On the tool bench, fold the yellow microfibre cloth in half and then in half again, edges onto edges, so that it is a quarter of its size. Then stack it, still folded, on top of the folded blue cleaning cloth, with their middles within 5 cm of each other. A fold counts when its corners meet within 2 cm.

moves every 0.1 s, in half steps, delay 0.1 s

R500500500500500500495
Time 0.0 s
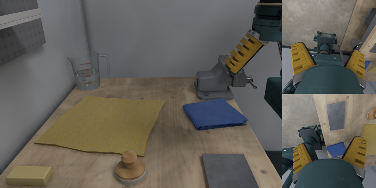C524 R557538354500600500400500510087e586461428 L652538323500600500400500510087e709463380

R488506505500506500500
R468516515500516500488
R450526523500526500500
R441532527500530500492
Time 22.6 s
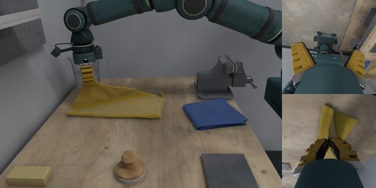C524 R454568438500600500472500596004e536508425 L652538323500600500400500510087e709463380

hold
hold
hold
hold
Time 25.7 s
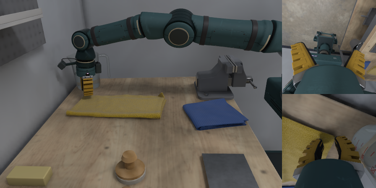C524 R444587466490599502465494594031e531530443 L652538323500600500400500510087e709463380

R515464489500476494503
R522474485500470492500
R527480481501466490504
R530484478501464490500
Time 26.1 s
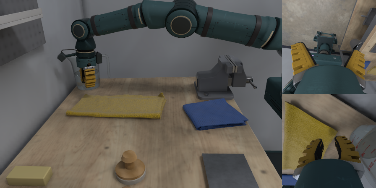C524 R448579464493600501451496587031e532522441 L652538323500600500400500510087e709463380

R531488480500466492500
R534494480501466493500
R540498474501464496500
R542498471500464497500
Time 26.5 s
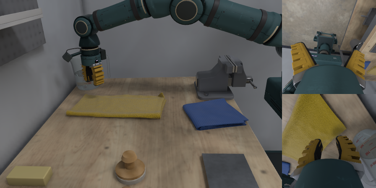C524 R455576459499600500429499571037e535511436 L652538323500600500400500510087e709463380

R544498469499466499503
R546500469500466500500
R546500466500464500504
R546500466501464499500
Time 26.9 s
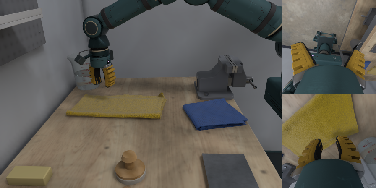C524 R465576452500600500413500549037e542498432 L652538323500600500400500510087e709463380

R546500466501466499500
R544500469500468500500
R537498474500472500500
R522500485500484500500
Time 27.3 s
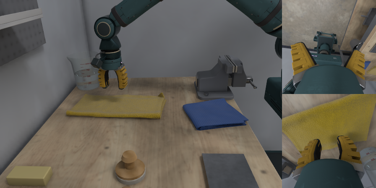C524 R475576445500600500403500525043e548488430 L652538323500600500400500510087e709463380

R507500495
hold
hold
R521508489
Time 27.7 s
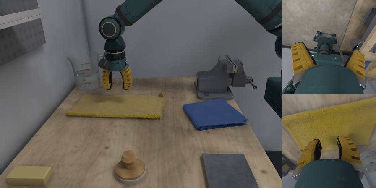C524 R478576443500600500402500517043e550486430 L652538323500600500400500510087e709463380

R541518475
R549532469
R549546469
R534554480
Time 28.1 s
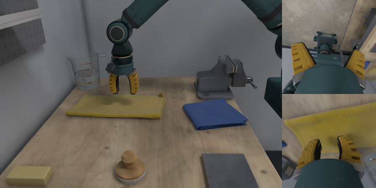C524 R485580439499600500402499518043e553483428 L652538323500600500400500510087e709463380

R515556492
R503546500
R500532500
R500516494
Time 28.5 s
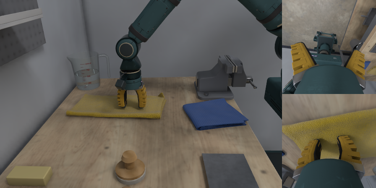C524 R489592436500600500402500518043e551485427 L652538323500600500400500510087e709463380

R499504489
R498504485
R496504480
R496502480
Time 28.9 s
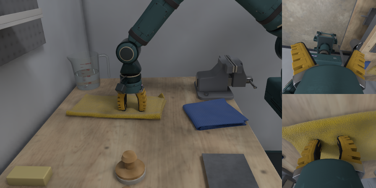C524 R489593434500600500402500518042e550486426 L652538323500600500400500510087e709463380

R496504480
R496504483
R498502485
hold
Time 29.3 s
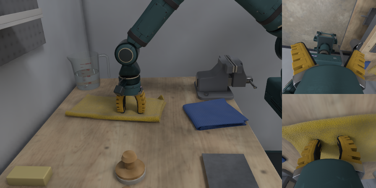C524 R489593431500600500402500518042e550487425 L652538323500600500400500510087e709463380

hold
hold
R500478497
R501452501499500499490
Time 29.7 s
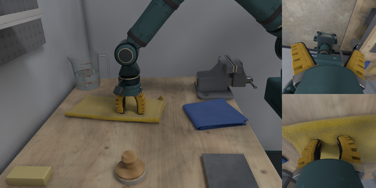C524 R489593430500600500402500518042e550487424 L652538323500600500400500510087e709463380

R517438520500500500490
R534442543500500500468
R546454563
R555468573500500500492
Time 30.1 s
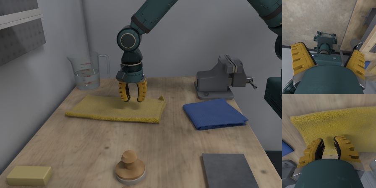C524 R492582434500600500402500518015e557479427 L652538323500600500400500510087e709463380

R554482569
R548490564501500499494
R538496553
R531500541
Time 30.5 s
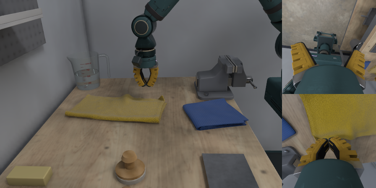C524 R504577449500600500402500518000e565472432 L652538323500600500400500510087e709463380

R517500520
hold
R500500500
hold
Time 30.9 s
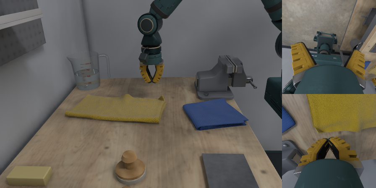C524 R508577455500600500402500518000e567471433 L652538323500600500400500510087e709463380

R500502497
R496514483
R493530469
R492548466
R501558474
